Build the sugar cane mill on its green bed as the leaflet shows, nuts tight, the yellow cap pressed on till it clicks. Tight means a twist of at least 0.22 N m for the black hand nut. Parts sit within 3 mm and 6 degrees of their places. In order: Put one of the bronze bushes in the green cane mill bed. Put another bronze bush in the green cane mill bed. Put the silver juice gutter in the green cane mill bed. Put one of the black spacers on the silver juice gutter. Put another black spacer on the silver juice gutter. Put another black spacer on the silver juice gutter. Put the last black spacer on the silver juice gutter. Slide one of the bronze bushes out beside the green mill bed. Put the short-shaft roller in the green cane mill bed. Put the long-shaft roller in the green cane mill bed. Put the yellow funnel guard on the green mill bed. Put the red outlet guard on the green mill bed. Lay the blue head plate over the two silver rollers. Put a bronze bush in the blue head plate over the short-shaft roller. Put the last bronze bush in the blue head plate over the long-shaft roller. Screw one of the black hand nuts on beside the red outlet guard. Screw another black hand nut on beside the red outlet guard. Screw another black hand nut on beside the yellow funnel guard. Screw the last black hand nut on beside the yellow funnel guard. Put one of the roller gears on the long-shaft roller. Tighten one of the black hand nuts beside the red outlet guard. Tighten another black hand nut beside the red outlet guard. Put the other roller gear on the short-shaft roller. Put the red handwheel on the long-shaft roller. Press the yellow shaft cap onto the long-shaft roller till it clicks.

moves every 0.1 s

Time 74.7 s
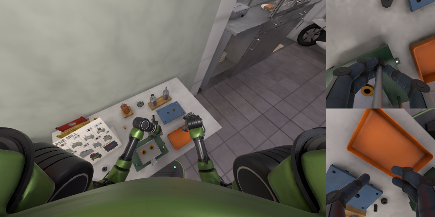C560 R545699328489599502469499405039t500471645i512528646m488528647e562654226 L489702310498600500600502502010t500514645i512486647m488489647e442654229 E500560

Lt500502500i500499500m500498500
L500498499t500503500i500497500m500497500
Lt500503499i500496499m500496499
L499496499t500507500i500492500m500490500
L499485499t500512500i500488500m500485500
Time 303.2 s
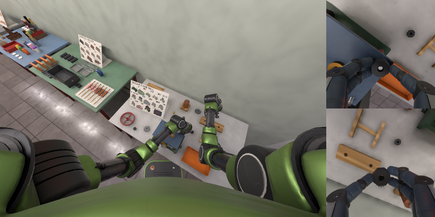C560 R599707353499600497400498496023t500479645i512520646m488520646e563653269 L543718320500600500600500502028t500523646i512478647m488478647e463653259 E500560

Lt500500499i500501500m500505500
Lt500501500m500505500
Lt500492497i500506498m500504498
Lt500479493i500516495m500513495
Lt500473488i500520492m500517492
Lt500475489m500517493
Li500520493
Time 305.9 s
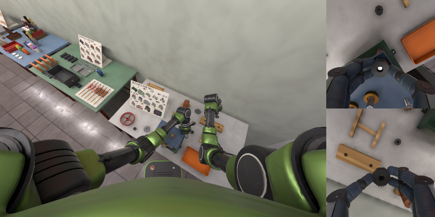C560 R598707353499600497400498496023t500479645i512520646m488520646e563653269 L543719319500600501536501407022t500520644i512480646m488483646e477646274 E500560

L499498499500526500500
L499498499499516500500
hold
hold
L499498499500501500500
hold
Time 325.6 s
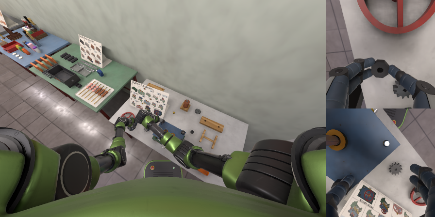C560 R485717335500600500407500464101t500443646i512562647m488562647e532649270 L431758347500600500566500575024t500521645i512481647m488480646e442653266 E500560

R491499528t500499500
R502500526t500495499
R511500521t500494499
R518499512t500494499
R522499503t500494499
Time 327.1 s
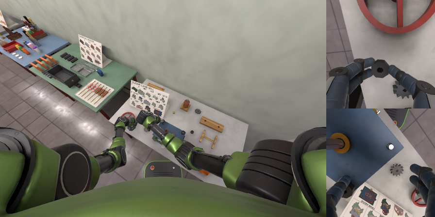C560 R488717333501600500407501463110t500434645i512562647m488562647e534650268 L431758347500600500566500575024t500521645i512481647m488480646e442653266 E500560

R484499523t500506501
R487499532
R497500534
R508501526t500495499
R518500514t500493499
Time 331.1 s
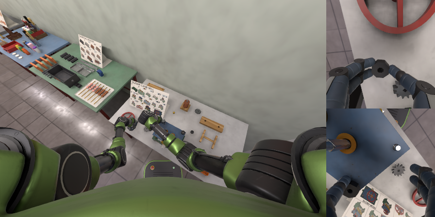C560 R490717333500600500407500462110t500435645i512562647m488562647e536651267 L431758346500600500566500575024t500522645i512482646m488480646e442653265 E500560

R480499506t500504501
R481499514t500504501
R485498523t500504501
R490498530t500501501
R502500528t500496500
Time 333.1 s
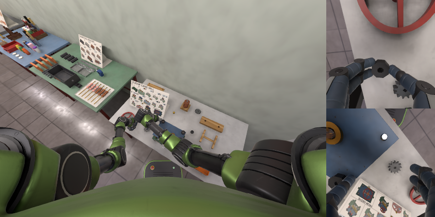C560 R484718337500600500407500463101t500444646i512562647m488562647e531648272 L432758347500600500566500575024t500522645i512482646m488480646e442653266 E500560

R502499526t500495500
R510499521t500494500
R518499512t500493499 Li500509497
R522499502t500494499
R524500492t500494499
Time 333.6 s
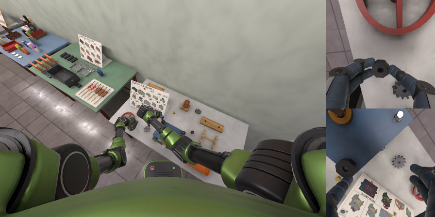C560 R488717343500600500408500462106t500438646i512562647m488562647e530646274 L432758346500600500566500575024t500522645i512482646m488480646e442653264 E500560

R522500485
R520501485t500497499
R517500489
R511499494t500502500
Rt500503500
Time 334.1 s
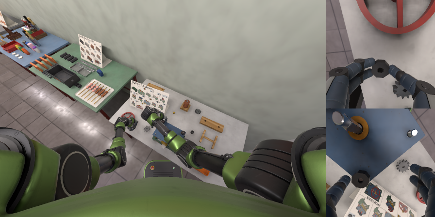C560 R494718340500600500408500462110t500434645i512562647m488562647e536650270 L431758346500600500566500575024t500522645i512482646m488480646e442653265 E500560

Rt500503501
hold
hold
hold
R497500499
R494500497
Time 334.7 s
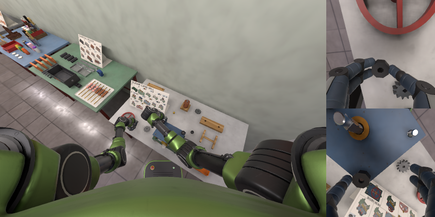C560 R495718340500600500407500462107t500437646i512562647m488562647e536650270 L432758346500600500566500575024t500522645i512482646m488480646e442653265 E500560

R494500491
R496500483
R494500478
R490499478
R484499485t500506501
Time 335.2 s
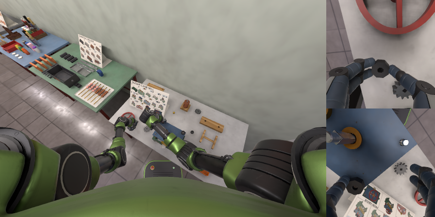C560 R492718334500600500407500462111t500433645i512562647m488562647e536651267 L431758346500600500566501575024t500522645i512482646m488480646e442653265 E500560

R479499493
R478499505t500507501
R479499514t500506501
R485499523
R490499530t500501500
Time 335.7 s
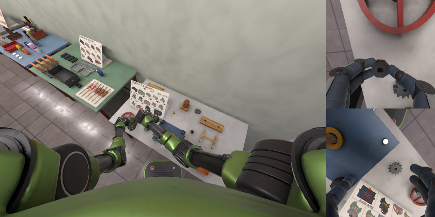C560 R484718336500600500407500464101t500443646i512562647m488562647e530648273 L432758347500600500566500575022t500521645i512483646m488481646e442653266 E500560

R502500527t500496499
R511500521t500494499
R519499512t500493499
R524498503
R527499494
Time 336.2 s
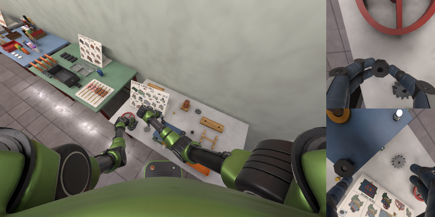C560 R488718343500600500407500462106t500438646i512562647m488562647e530646274 L432758346500600500566500575023t500521645i512482646m488481646e442653264 E500560

R528499488t500498500
R522500487t500498500
R513499492
hold
Rt500501500
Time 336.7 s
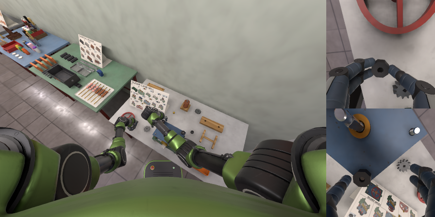C560 R495718341500600500407500462109t500436645i512562647m488562647e536650270 L431758346500600500566500575023t500521645i512482646m488481646e442653265 E500560

hold
hold
R502499500500493500500t500508500i500491500m500491500
R504499500500484500500t500512500i500488500m500488500
R506500501500473500500t500512500i500488500m500488500
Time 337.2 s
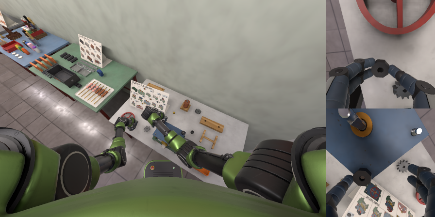C560 R495718341500600500410500457095t500442646i512555647m488555647e537650269 L432758346500600500566500575023t500521645i512482646m488481646e442653265 E500560

R507500502500465500500t500503500i500488500m500488500
R508500502500460500500t500497500i500488500m500488500
R509500503500458500500i500488500m500488500
R509499503501457500500i500488500m500488500
R509499503501457500500t500506500i500499500m500499500 Lt500488496m500511496
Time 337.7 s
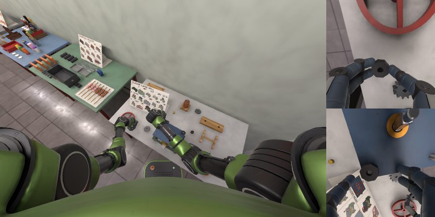C560 R498718342500600499445499417078t500443645i512538647m488538647e544653263 L432758346500600500566500575023t500521645i512482646m488481646e442653265 E500560

R509499502501457500500t500504500i500498500m500498500
R509500502501457501500t500511500i500497500m500497500
R509499503501458501500t500512500
R509499503501460501500t500512500
R508499503501466500500t500512500m500498500
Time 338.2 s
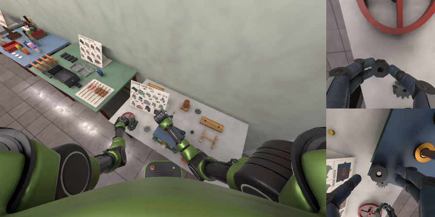C560 R501718344500600499501499400060t500457646i512534647m488534647e551655256 L432758346500600500566500575023t500521645i512482646m488481646e442653265 E500560

R506499502501474500500t500502500i500497500m500497500
R503500501501484500500t500506499i500493499m500493499
Rt500501500i500499500m500499500
Rt500507499i500497499m500497499
Rt500503500i500503500m500503500
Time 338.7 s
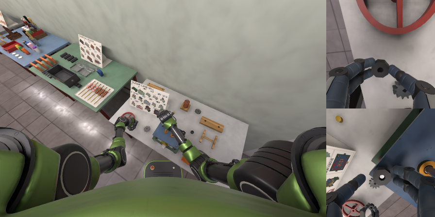C560 R502718345501600500525500403049t500463645i512530646m488530646e553655254 L431758346500600500566500575023t500521645i512482646m488481646e442653265 E500560

R501499498
hold
hold
Rt500504500i500496500m500496500
hold
Rt500504500
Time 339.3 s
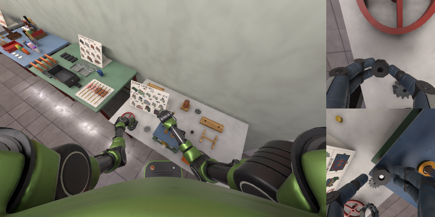C560 R502718344500600500525500403044t500469645i512530646m488530646e553655254 L432758346500600500566500575023t500521645i512482646m488481646e442653265 E500560

Rt500504500i500496500m500496500
Rt500504500i500496500m500496500
Rt500504500i500496500m500496500
Rt500504500i500496500m500496500
Rt500504500i500496500m500496500
Rt500504500i500496500m500496500
Rt500504500i500496500m500496500
Rt500504500i500501500m500496500
Rt500499500i500499500m500501500
Rt500512496i500490497m500491497
Rt500522491i500481494m500483494
Rt500520492i500483495m500484495
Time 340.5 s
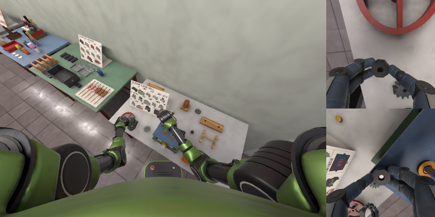C560 R502718344500600500525500403023t500480644i512521646m488520646e553655254 L432758346500600500566500575023t500521645i512482646m488481646e442653265 E500560

Rt500521490i500482493m500483494
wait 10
R501499499500507500500
R501499499500519500500
R501499499500531500500
R501499499500538500500t500524489i500480492m500481492
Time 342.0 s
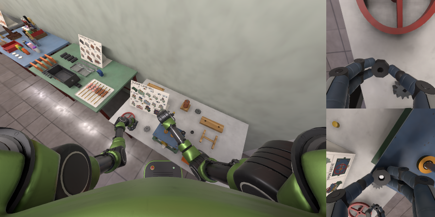C560 R503718344500600499509499400022t500480644i512520646m488519646e552655255 L431758346500600500566500575023t500521645i512482646m488481646e442653265 E500560

R501499499500540500500t500527487i500477491m500479491
R501499499500541500500t500529485i500475490m500476490
R502499499500541500500
R502499499500542499500
R502499498500542499500
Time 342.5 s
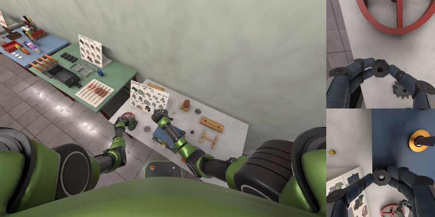C560 R503718344500600499460499408021t500481644i512520646m488519645e547654260 L431758346500600500566500575023t500521645i512482646m488481646e442653265 E500560

R501499498500542499500
R501499498500542499500
R501499498500542499500
R501499498500542499500
R502499497500542499500
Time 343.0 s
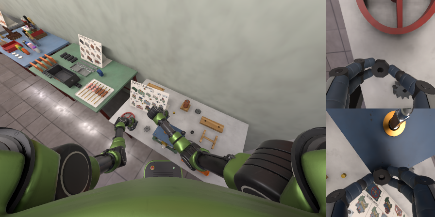C560 R503718344500600499414500449022t500480644i512520646m488519646e541651268 L432758346500600500566501575023t500521645i512482646m488481646e442653264 E500560

R502499496500539499500
R503499495499532500500
R503499493499523500500i500472488m500484493
hold
R502499494
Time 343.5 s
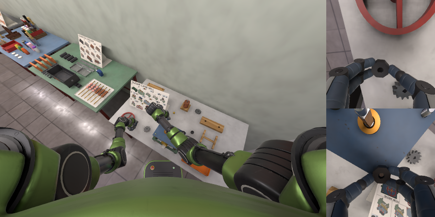C560 R503718344500600500401500486021t500480644i512522647m488516645e537649272 L432758345500600499566501575023t500521645i512482646m488481646e442653263 E500560

hold
hold
Rm500481491
R501499495499502500500
R501499495499508500500
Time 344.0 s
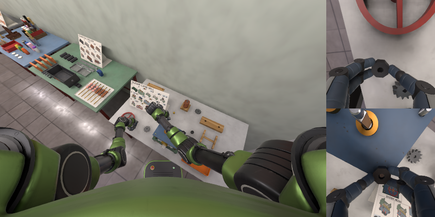C560 R503718344500600500401500489021t500481644i512522647m488517645e537649273 L432758346500600499566500575023t500521645i512482646m488481646e442653264 E500560

R501499495499515500500
R501499495499518500500 Li500508498
R501499496500517500500
R501499497500512500500
Rt500528486m500478491
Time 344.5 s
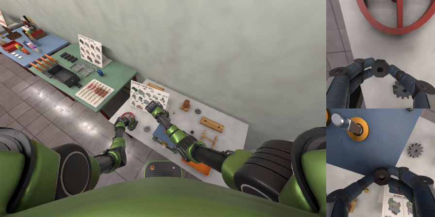C560 R503718344500600500400500509021t500481644i512521646m488519645e536648276 L432758346500600500566500575023t500521645i512482646m488481646e442653264 E500560

hold
hold
hold
Rt500515494i500486495m500488496 L510490495500501500500
R501498498t500499500i500499500m500499500 L520479489500502500500
Rt500499500i500501500m500501500 L533467482500504500500
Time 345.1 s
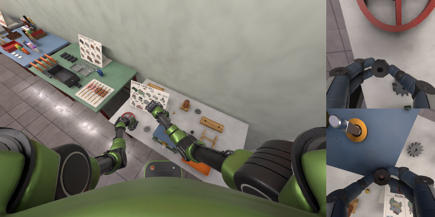C560 R504718344500600499401500510023t500480644i512521647m488519645e536647276 L434756345500600499567501574023t500521645i512482646m488481646e443654261 E500560

Rt500498500i500503500m500503500 L542458478501504500500
R501498498t500497500i500503500m500504500 L547454475501505500500
R501498500t500492500i500508499m500508500 L549451474500505500500
R501496509502498502500t500489501i500510499m500512500 L549451474500505499500
R501495520504496503500i500508500m500510501 L549451475500504499500
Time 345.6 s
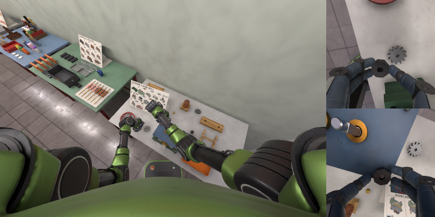C560 R503717345500600500401500511039t500472644i512529646m488528646e535647277 L451738336499600500572500570023t500521645i512482646m488481646e448656242 E500560

R505495529505493504500i500504500m500506501 L549452475500504499500
R511497534505491505500m500501501 L550452475499505499500
R522503534505489504500t500499501 L550451475499505500500
R532509531503488504500 L550452474500505500500
R542517522501486503500 L551456473500505499500
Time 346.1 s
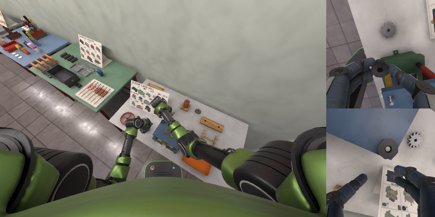C560 R509718358493600505400494498049t500466646i512533646m488533647e538646281 L471718327499600500576500565023t500521645i512482646m488481646e446655230 E500560

R549524513499483502500 L551464473500505499500
R553531503498481502500 L543481478499504499500
R554535496497480502500 L531498483
R554536490496479502500 L518505490
R554535486496479503500 L508505495500501499500
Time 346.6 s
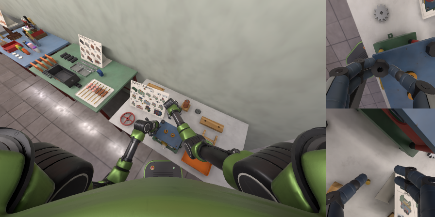C560 R527728361490599499403490476049t500466646i512533646m488533647e546649278 L486711319500600500579500561023t500521645i512482647m488481646e441654228 E500560

R554534482498478503500
R553533480499477503500
R553533477501476502500
R552532475502475501500
R552531473504475499500
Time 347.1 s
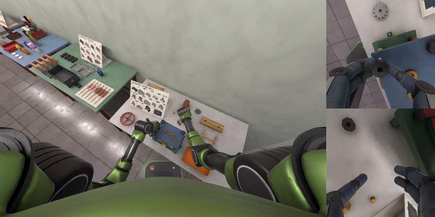C560 R550744352487599492418485444049t500466646i512533646m488533647e555653268 L487712318501600500580500560023t500521645i512482647m488481646e441654227 E500560

R551530472505474497500
R551529470507474495500
R548527469507474493500
R541522471507478492500
R531516477506483493500
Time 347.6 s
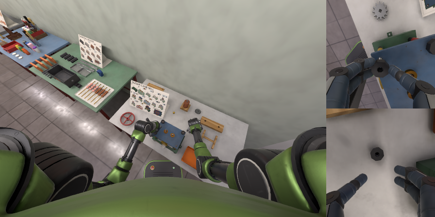C560 R570755341495600496443494418049t500466646i512533646m488533647e559656254 L487712319501600500580500560023t500521645i512482647m488481646e441654228 E500560

R519510485505489495500
hold
hold
R501499499
hold
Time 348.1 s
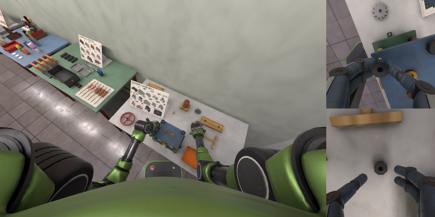C560 R575758338500600500451500413049t500466646i512533646m488533647e559656250 L487712319501600500580500560023t500521645i512482647m488481646e441654228 E500560

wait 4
L499500499
hold
hold
hold
R500509500500503500500 L499501499
R500518500500506500500 L499503499
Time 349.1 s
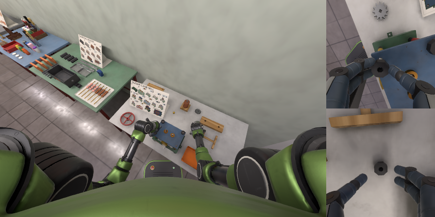C560 R575759338500600500450500414049t500466646i512533646m488533647e559656251 L487712319500600500580500560023t500521645i512482647m488481646e441654228 E500560

R499525500 L499505499501500499500
R499524499 L499506499
R499519499500502500500 L500506499
R499514499 L500506499
R500508499 L500507499
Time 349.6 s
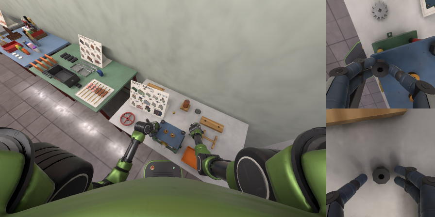C560 R575767338500600500446500416049t500466646i512533646m488533647e560655258 L487714319501600501580499560023t500521645i512482647m488481646e441654227 E500560

L500508499500501500500
L500507499500507499500
L500504499500515499500
L499501499500526500500
L499500499500533500500
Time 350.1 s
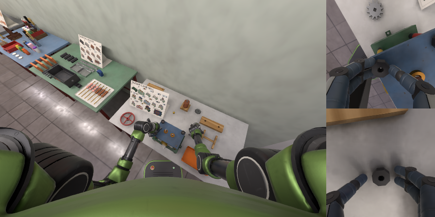C560 R575768338500600500446500416049t500466646i512533646m488533647e560655260 L487717319502600500587498549023t500522645i512482646m488481646e442654229 E500560

L500500499500535500500
L500500499500532499500
L500500499500522499500
hold
hold
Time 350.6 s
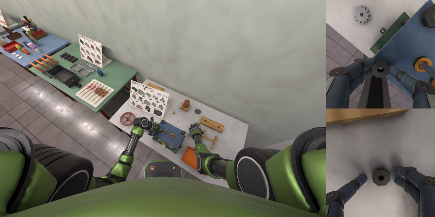C560 R575768338500600500445500416049t500466646i512533646m488533647e560655259 L487717318502600500599498513023t500522645i512482646m488481646e445655233 E500560

hold
hold
Rt500505500i500496500m500495500 L499500499500500500500t500490497i500506498m500508497
Ri500495500 L499499499t500497499i500502499m500503499
Rt500506500m500494500 Lt500501500i500499500m500499500
Rt500506500i500495500m500494500 L498499499t500502500i500498500m500498500
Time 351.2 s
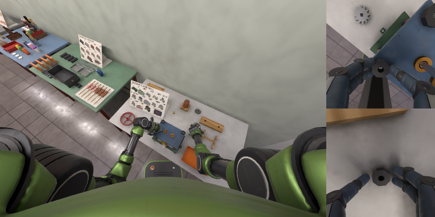C560 R575768338500600500445500416040t500471646i512529646m488528647e560655259 L487717319502600499599498513025t500523645i512482646m488481646e445655234 E500560

Rt500506500i500495500m500494500 L490499498500500501500t500503500i500496500m500496500
Rt500506500i500495500m500494500 L481499496501500502500t500504500i500495500m500496500
Rt500506500i500495500m500494500 L474499495t500511499i500486500m500488500
Rt500506500i500495500m500494500 L470499493t500518498i500479500m500480500
Rt500501499i500495500m500499499 L472500487t500522497i500474500m500474500
